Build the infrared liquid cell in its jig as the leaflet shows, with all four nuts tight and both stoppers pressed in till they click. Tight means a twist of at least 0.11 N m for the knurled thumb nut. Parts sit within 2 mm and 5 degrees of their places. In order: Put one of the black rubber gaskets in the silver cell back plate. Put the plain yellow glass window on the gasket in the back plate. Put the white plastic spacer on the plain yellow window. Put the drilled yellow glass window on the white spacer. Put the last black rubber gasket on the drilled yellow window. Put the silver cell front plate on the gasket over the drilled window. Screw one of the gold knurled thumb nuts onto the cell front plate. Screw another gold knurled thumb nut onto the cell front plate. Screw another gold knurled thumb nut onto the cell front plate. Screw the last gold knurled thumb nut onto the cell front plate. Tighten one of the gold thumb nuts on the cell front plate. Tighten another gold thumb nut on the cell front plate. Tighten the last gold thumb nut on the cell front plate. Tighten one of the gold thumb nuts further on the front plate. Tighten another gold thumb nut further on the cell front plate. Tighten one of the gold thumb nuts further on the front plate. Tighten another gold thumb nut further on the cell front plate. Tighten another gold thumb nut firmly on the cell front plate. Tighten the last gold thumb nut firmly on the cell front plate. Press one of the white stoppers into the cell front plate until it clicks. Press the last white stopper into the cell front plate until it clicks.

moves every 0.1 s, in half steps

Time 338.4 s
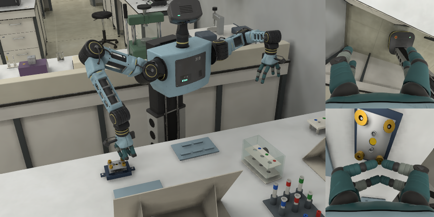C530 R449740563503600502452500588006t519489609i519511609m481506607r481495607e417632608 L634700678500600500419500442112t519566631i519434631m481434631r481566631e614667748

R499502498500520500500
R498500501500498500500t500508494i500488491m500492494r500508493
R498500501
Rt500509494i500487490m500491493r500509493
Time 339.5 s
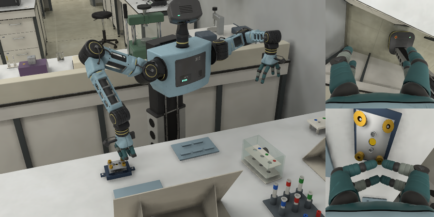C530 R449740562503600502452500588009t519487609i519512609m481508607r481493607e417632607 L634700678500600500419500442112t519566631i519434631m481434631r481566631e614667748

R498496501500492500500t500496500i500504500m500504500r500496500
R499492504500480500500t500499500i500502500m500506501r500494501
R496490507500454500500r500495501
R491494512500422500500m500504501r500496501
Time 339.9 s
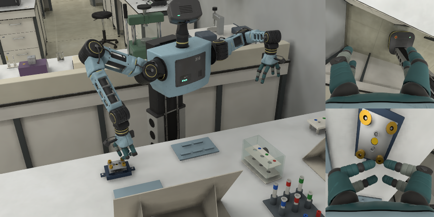C530 R449739563503600502440500580014t519485609i519515609m481513608r481487608e417632608 L634700678500600500419500442112t519566631i519434631m481434631r481566631e614667748

R486496513500392500500m500502501
R482498514500370500500r500498501
R479500509500356500500m500501501
R476500506500352500500e490510516
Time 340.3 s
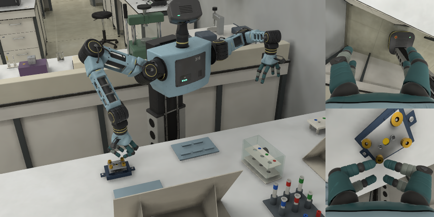C530 R446739565501600504403500523013t519485609i519515609m481514609r481485609e416632610 L634700678500600500419500442112t519566631i519434631m481434631r481566631e614667748

R475500502500350498500e490512516
R476500498500350498500e490512514
R477500492500348500500e491510510
R479500486498348500500
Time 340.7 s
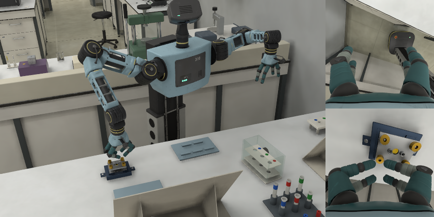C530 R442739564498600503417500444013t519485609i519515609m481515609r481485609e415634613 L634700678500600500419500442112t519566631i519434631m481434631r481566631e614667748

R484500483498348500500
R486500482500350500500
R490500481500360500500
R495500480500372500500
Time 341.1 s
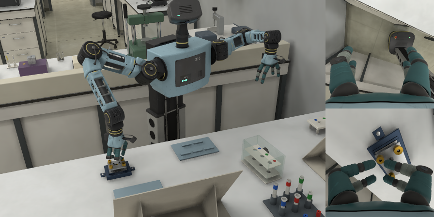C530 R440739561497600501483500401013t519485609i519515609m481515609r481485609e414635613 L634700678500600500419500442112t519566631i519434631m481434631r481566631e614667748

R498504485500402500500
R501508490500432500500
R499508496500462500500
R500506498
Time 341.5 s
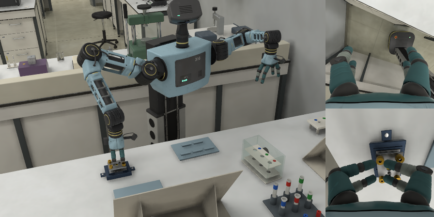C530 R440740559497600500521500402013t519485609i519515609m481515609r481485609e413637612 L634700678500600500419500442112t519566631i519434631m481434631r481566631e614667748

hold
hold
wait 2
R498500501498502501500t500505500i500495500m500495500r500505500
hold
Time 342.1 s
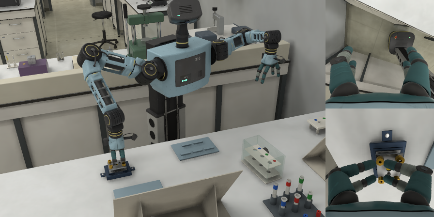C530 R440741559497600499522500402012t519486609i519514609m481514609r481485609e414637611 L634700678500600500419500442112t519566631i519434631m481434631r481566631e614667748

Rm500495500r500505500
R500498502500502500500t500501500i500501500m500495500r500505500
R500500502500504500500t500499500m500495500r500505500
Rm500495500r500505500
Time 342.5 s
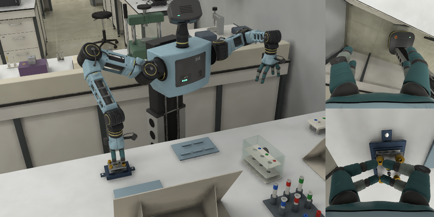C530 R440740559496600499520500402007t519489609i519513609m481508609r481492609e414637612 L634700678500600500419500442112t519566631i519434631m481434631r481566631e614667748

Rt500502499i500497498m500498498r500502498
R500500502500502500500t500503498i500495497m500497497r500503497
R500500502500504500500
R499500504500518500500t500502499i500496498
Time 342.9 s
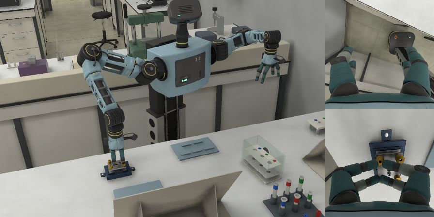C530 R440741559496600499519500402005t519490608i519512608m481506608r481493608e414637611 L634700678500600500419500442112t519566631i519434631m481434631r481566631e614667748

R499500506500532500500t500503499i500495498m500497498r500503498e497502503
R500500508500544500500
R499500510500550500500t500504498i500494497m500496497r500504497
R499500510500552500500i500493496m500495497r500505497
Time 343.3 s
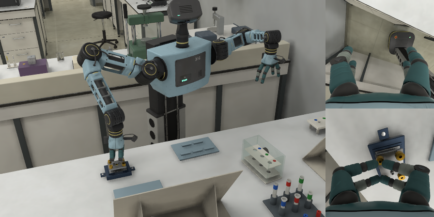C530 R440740560496600500499500400005t519490608i519511609m481506608r481494608e413637612 L634700678500600500419500442112t519566631i519434631m481434631r481566631e614666748

R500500508500552500500
R502500509500552500500t500505497i500492495m500494496r500506496
R502500509500552500500
R502502509500552500500t500506496i500490494m500493495r500507495
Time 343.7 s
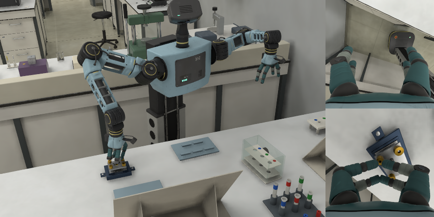C530 R440740562496600501471499404005t519490609i519511609m481506608r481494608e414636612 L634700678500600500419500442112t519566631i519434631m481434631r481566631e614666748

R502502509500552500500
R502502509500552500500t500507495i500489493m500492494r500508494
R504502509500552500500
R504502507500552500500i500488492m500491493r500509493e500502502
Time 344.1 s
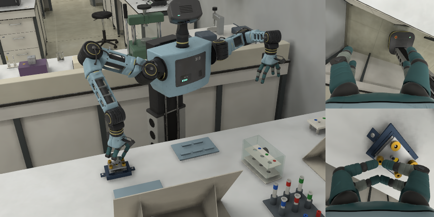C530 R441740563497600501445499417005t519490609i519511609m481505608r481494608e414635612 L634700678500600500419500442112t519566631i519434631m481434631r481566631e614666748

R504502507500552500500t500508494i500488491r500510492
R504502507500552500500i500487490m500490492
R504502507500552500500
R505502505500552500500t500509493i500486489m500489491r500511491
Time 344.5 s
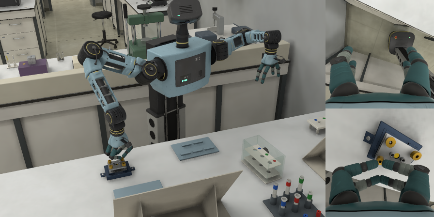C530 R442740564497600502423499436005t519490609i519511609m481505608r481495608e414635612 L634700678500600500419500442112t519566631i519434631m481434631r481566631e614667748

R505502505500552500500
R505502505500552498500t500510492i500485488m500488490r500512490
R505500505500552498500
R505500503500552498500t500511492i500484487m500487489r500513489
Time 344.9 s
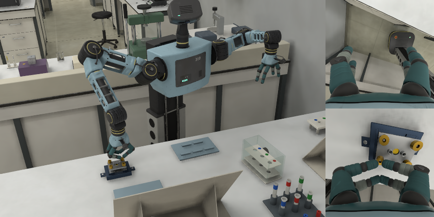C530 R443740565498600503408500460005t519490609i519511609m481505607r481495607e415634612 L634700678500600500419500442112t519566631i519434631m481434631r481566631e614667748

R505500503500552500500
R505502503500552500500
R506502501500552500500
R506502501500554500500e499502498
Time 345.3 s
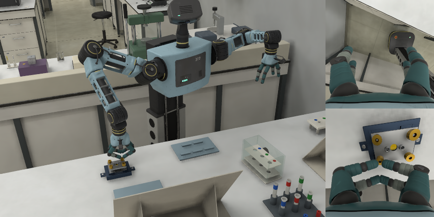C530 R444740565499600503401500488005t519490609i519511609m481505607r481495607e415634611 L634700678500600500419500442112t519566631i519434631m481434631r481566631e614667748

R506500501500554500500
R506500501500552500500
R506500500500552500500
R506500500500552500500
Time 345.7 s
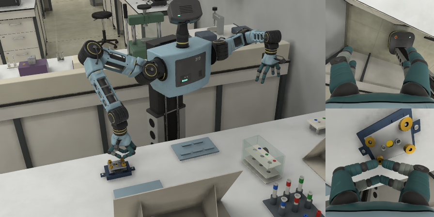C530 R446740565500600503401500517005t519490609i519511609m481505607r481495607e415634611 L634700678500600500419500442112t519566631i519434631m481434631r481566631e614667748

R504500499500552500500
R505500497500552498500
R505500497499552498500
R505502497498552500500
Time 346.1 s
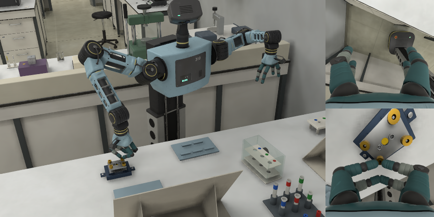C530 R447740565501600503410500544005t519490609i519511609m481505607r481495607e416634610 L634700678500600500419500442112t519566631i519434631m481434631r481566631e614667748

R505502497500552500500
R503500495500552500500
R503500495500554498500
R503500495500554500500e499504498
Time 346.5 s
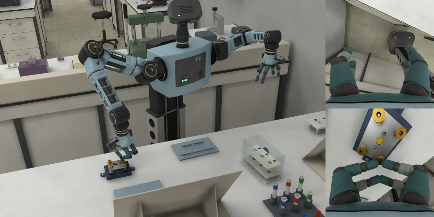C530 R448740564502600502427500568005t519490609i519511609m481505607r481495607e416633609 L634700678500600500419500442112t519566631i519434631m481434631r481566631e614667748

R503500495500552500500
R501502494500552500500
R501500494498552500500
R501500494498552500500
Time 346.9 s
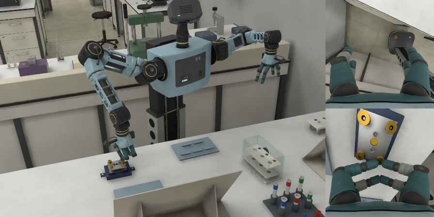C530 R449740563502600501449500586005t519490609i519511609m481505607r481495607e416634608 L634700678500600500419500442112t519566631i519434631m481434631r481566631e614667748

R501500494500552500500
R500500494500552498500
R500500494500552498500
R500500494498552500500
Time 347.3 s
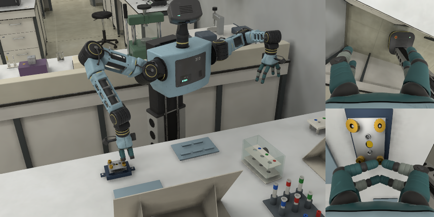C530 R449740561503600501475500597005t519490609i519511609m481505607r481495607e417633608 L634700678500600500419500442112t519566631i519434631m481434631r481566631e614667748

R498500493498552500500
R498500493500554500500
R498500493500554500500
R498500493500552500500
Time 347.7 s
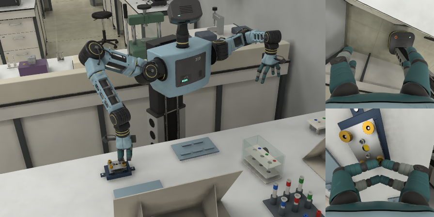C530 R449740560503600500504500600005t519490609i519511609m481505607r481495607e417633606 L634700678500600500419500442112t519566631i519434631m481434631r481566631e614667748

R498500493498552500500
R495500495498552500500e498504500
R495500495500552500500
R495500495500552498500
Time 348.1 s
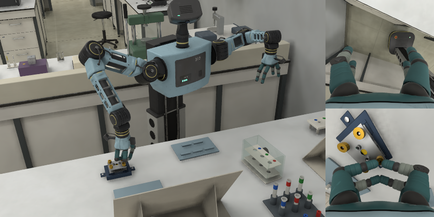C530 R449740558503600498532501595005t519490609i519511609m481505607r481495607e417633606 L634700678500600500419500442112t519566631i519434631m481434631r481566631e614667748

R495500495500550498500
R497500497500536500500
hold
R498500501500508500500
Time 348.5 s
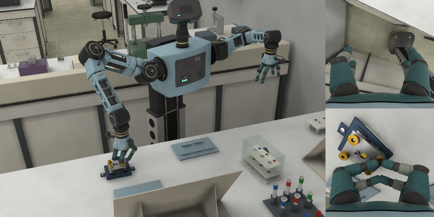C530 R449740558503600498552500585005t519490609i519511609m481505607r481495607e418633605 L634700678500600500419500442112t519566631i519434631m481434631r481566631e614667748

hold
hold
hold
hold
